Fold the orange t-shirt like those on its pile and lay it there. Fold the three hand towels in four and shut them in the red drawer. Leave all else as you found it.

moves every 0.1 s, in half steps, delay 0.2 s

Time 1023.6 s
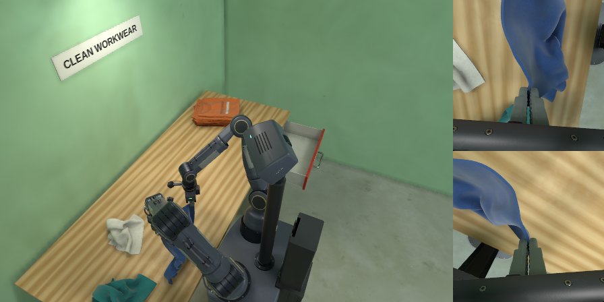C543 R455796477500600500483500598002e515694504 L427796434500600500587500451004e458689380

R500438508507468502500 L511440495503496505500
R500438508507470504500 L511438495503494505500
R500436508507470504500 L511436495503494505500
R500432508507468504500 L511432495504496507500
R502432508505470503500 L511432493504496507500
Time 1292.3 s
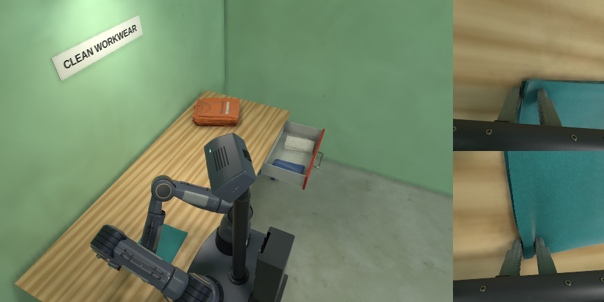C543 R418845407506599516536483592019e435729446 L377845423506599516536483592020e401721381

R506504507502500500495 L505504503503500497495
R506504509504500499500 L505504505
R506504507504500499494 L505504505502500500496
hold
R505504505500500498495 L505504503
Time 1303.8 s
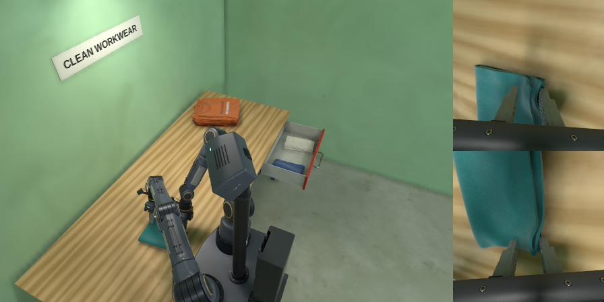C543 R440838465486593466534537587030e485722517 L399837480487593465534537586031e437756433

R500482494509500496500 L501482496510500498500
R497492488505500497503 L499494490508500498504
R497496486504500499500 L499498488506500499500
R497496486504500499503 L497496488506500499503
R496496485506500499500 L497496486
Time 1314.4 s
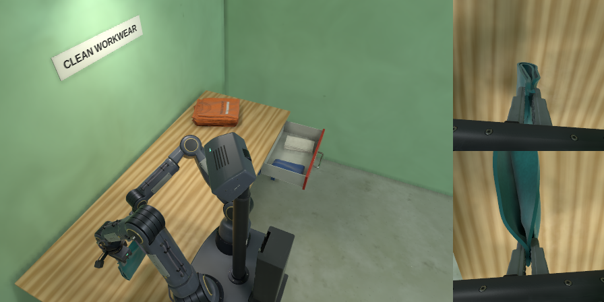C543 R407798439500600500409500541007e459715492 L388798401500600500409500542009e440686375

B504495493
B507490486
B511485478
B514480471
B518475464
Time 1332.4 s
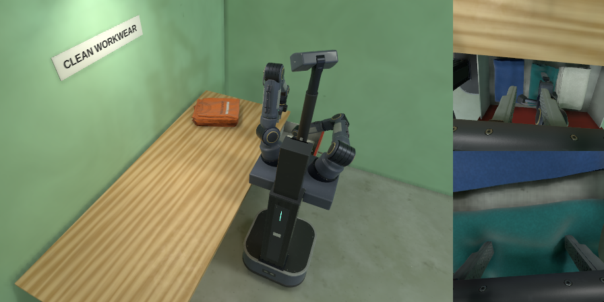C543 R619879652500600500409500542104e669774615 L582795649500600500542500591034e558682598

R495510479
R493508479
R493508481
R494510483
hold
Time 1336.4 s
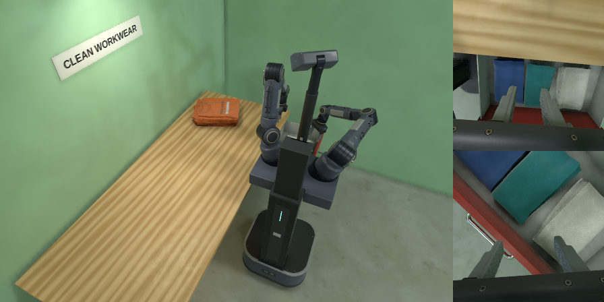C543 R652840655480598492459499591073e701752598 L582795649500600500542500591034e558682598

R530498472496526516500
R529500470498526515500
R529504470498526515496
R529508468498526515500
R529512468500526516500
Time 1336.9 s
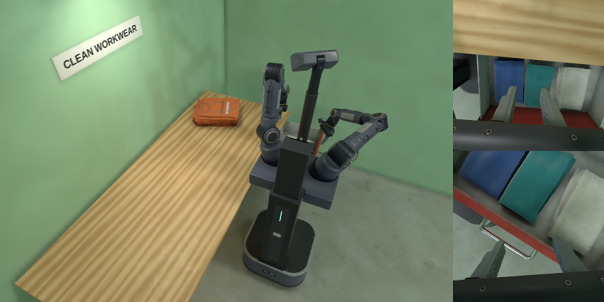C543 R660840648466594495481499598069e712753587 L583795649500600500542500591034e558682598

R525514469500526516500
R521518470500526515495
R514520474500526515500
R509524477500526515500
R501530481500526515500e522538457
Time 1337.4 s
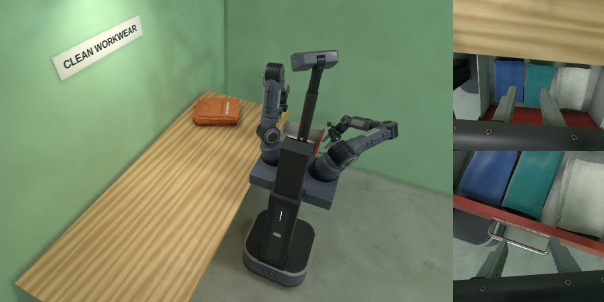C543 R667843640453588503505499600060e722757573 L583795649500600500542500591034e558682598

R494536485502526514500
R491548488503526514500
R491560488505526513500
R488556493505522511500
R485542500502518508500
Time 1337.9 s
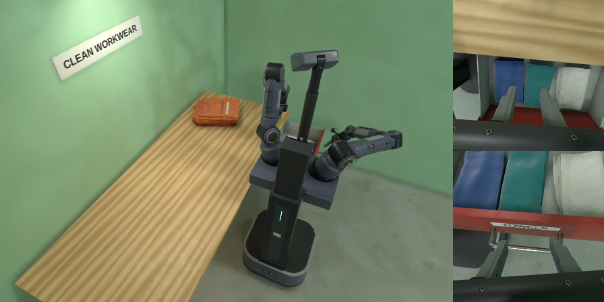C543 R667852636444581516528500596060e726766563 L583795649500600500542500591034e558682598

R477526508501512506500
R472516511501508504500
R479506507
R490500502502502500500
hold
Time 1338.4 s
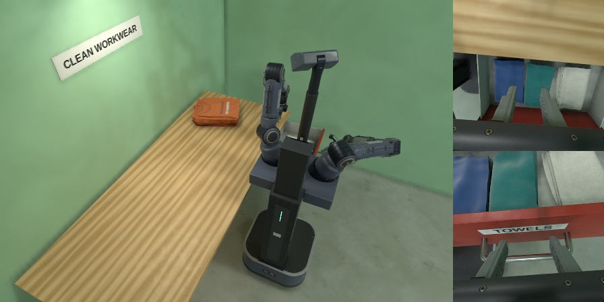C543 R663862636441577526541501591060e726775561 L583795649500600500542500591034e558682598

hold
R491498504
R480498509
R466498513
R460500514
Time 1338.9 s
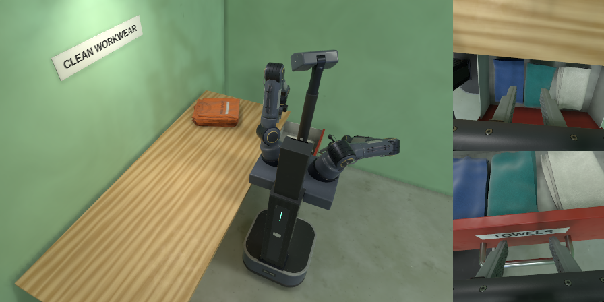C543 R661862637442576527542500591060e726775562 L583795649500600500542500591034e558682598

R451500519
R447498520
R446498522
R447498520
R448498522e476502541
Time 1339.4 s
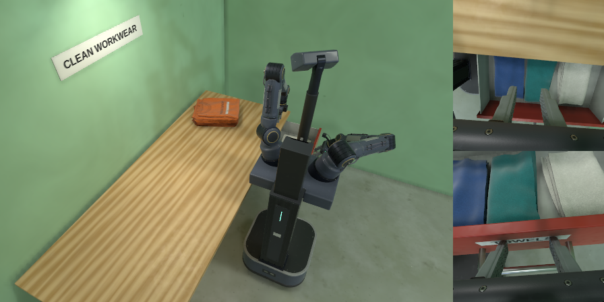C543 R652862641442577527542500591060e722774571 L583795649500600500542500591034e558682598

R450498521
R450498521
R450498521
R450498523
R450498521
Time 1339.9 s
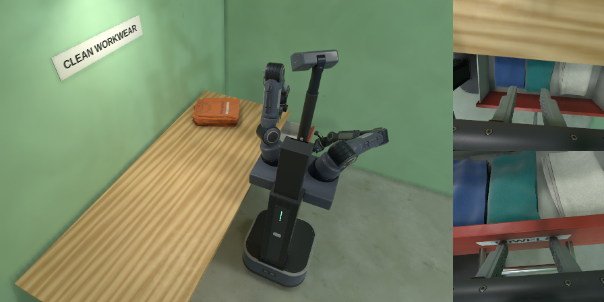C543 R639862647442577527542500591060e716773582 L583795649500600500542500591034e558681598

R450498523
R450498523
R452498523
R450498523
R450498521
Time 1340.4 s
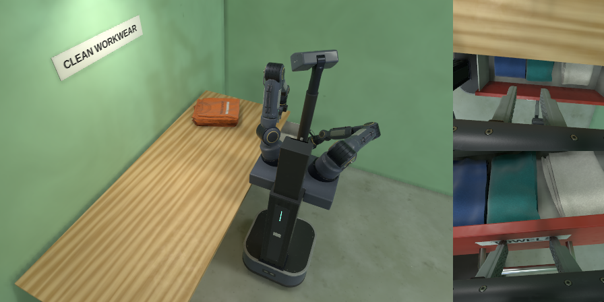C543 R627863653442577527542500591060e707772593 L583795649500600500542500591034e558681598

R450498521
R452498521
R452496521
R450496521
R450496521
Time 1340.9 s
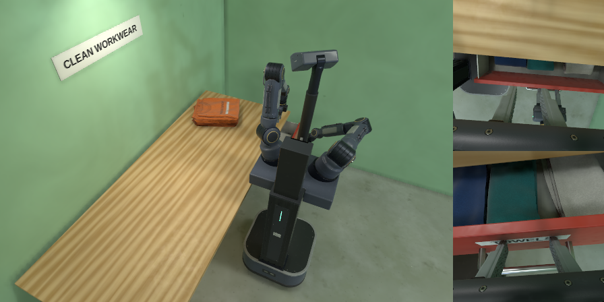C543 R615863658442577527542500591060e697771602 L583795649500600500542500591034e558681598

R450498521
R452498521
R459498517
R465498515
R472498511
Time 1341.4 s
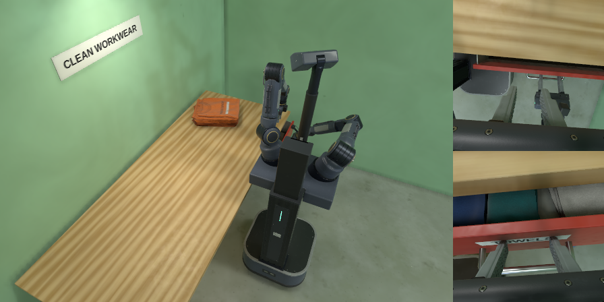C543 R602862664442577527542500591060e686771608 L582795649500600500542500591034e558681598

R480498509
hold
R496498501
hold
hold
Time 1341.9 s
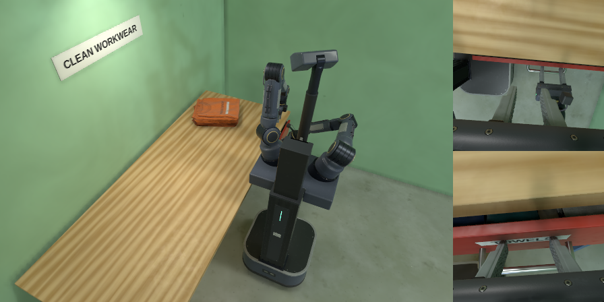C543 R596862667442577527542500591060e680771611 L582795649500600500542500591034e558681598

R492498502
R485498506
R477498508e486512503
R477498508e481512507
R477498508e479506507
R479498507e481508507
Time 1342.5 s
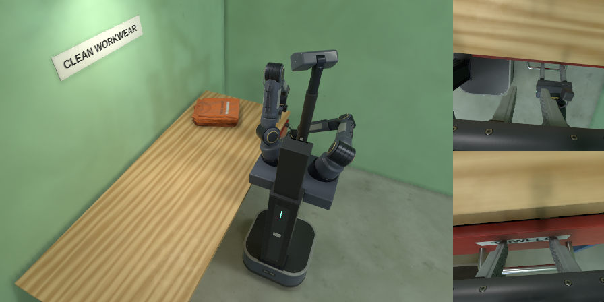C543 R593862668442577527542500591060e678772612 L582795649500600500542500591034e558681598

R483498506e483508506
R486498503e490506502
R488498503
R486498503
R485498504
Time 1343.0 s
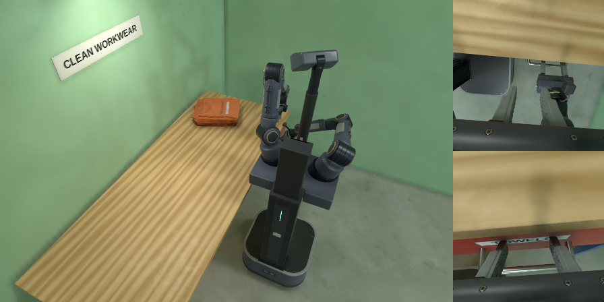C543 R590862670442577527542500591060e674773613 L582795649500600500542500591034e558682598

hold
R485498506
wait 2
R498498499500500502503 L498498499500500500505
R514498490500500502509 L498498499500500500515
R536496480
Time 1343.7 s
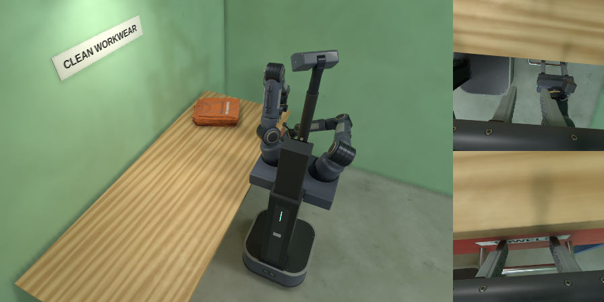C543 R590862670442577526542500591060e674773613 L583795649500600500542500591034e558682598

R557494473500500502516 L499498496500500500521
R564488469 L501498496
R567480470500500500508 L500496494500500500511
R567468472 L498494492
R564456475500500500508 L496492491502500500512
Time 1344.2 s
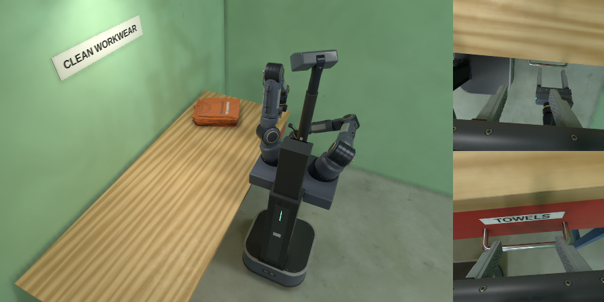C543 R600861665441577527542500591084e683771610 L582795649500600500542500591067e558682598

R559448481 L495490489
R556446486500500500505 L495488489500500500506
R550446487 L497488488
R545444490500500498503 L496490491500500500505
R541442491499500496500 L495490489
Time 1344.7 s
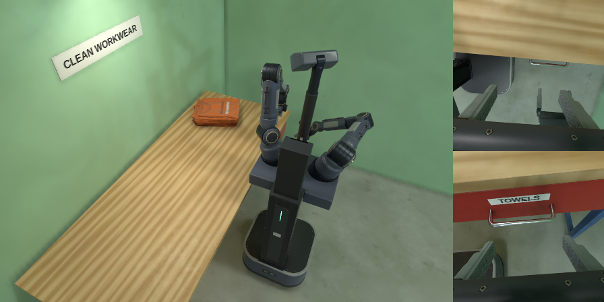C543 R617849660442577527542500591098e698762601 L581793647500600500542500591090e555681596

R540440494497500497503 L495490489500500500505
R538434494497500497500 L495488489
R536432497499500496503 L495488489500500500505
R533426500499500496500e519462470 L495488489
R530424503 L495488489500500500504
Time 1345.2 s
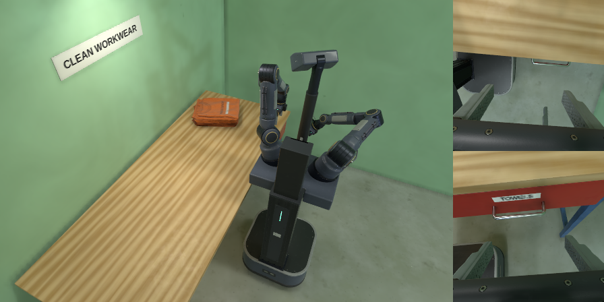C543 R627834659444579526542500591107e706751593 L580791644500600500542500591105e551680593

R524428504497500497500 L498490490
R516438504497498497503 L498492490
R510452506 L496494491
R507466504 L496494493
R504480501
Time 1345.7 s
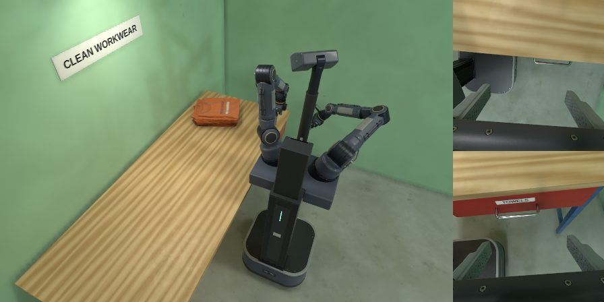C543 R634816660446581524542500591110e709741587 L580788642501600500542500591109e546680591

hold
hold
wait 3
R499500496
hold
R500500498
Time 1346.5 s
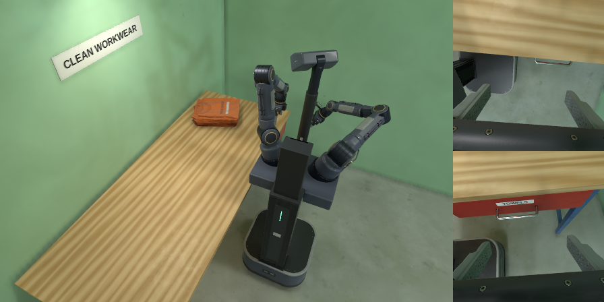C543 R634813660446581524542500591110e709739586 L579788642500600500542500591109e545681591

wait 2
R500484498502500501500
R502468500503500503500
R504450501503500505500
R506438500504500507500
R508430500504500509500
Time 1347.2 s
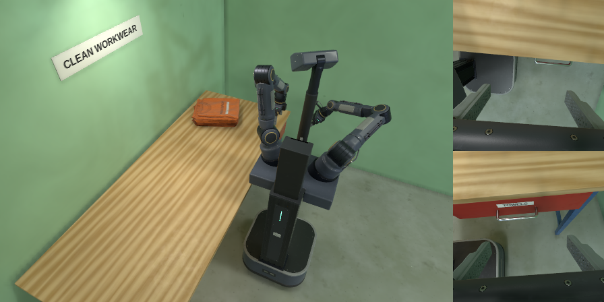C543 R635810660445580525542500591110e709738585 L579788642500600500542500591109e545681591

R508428500504500509500
R509428504504500509500
R507432502504500509500e512498482
R504448501502500508500e509502487
R502468501501500506500
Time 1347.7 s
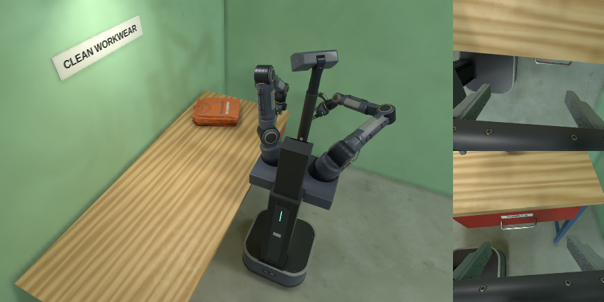C543 R637794661440575528542500591110e712733579 L579788642500600500542500591109e545681591

R500482500
hold
hold
hold
hold
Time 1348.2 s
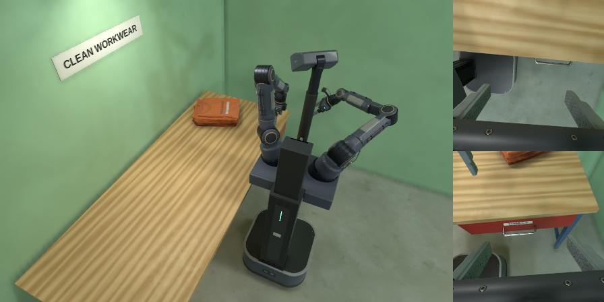C543 R637786662437572529542500591110e713733577 L579788642500600500542500591109e544681591

hold
hold
hold
hold
hold
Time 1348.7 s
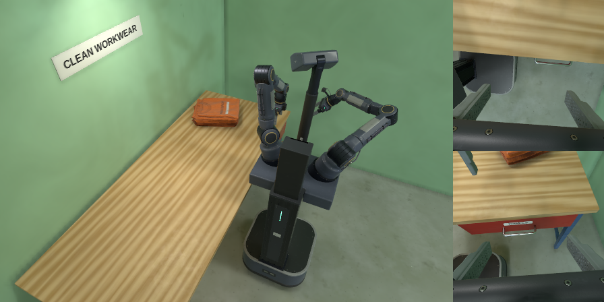C543 R637786662437572529542500591110e713733577 L579788642500600500542500591109e544681591

hold
hold
hold
hold
hold
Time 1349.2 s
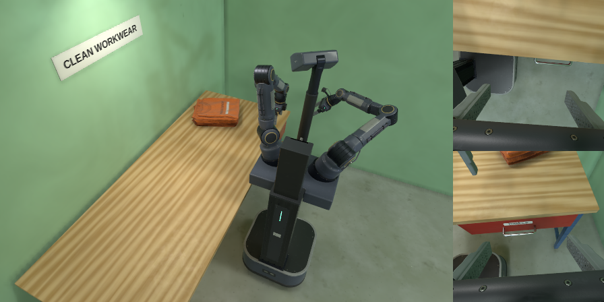C543 R637786662437572529542500591110e713733577 L579788642500600500542500591109e544681591

done
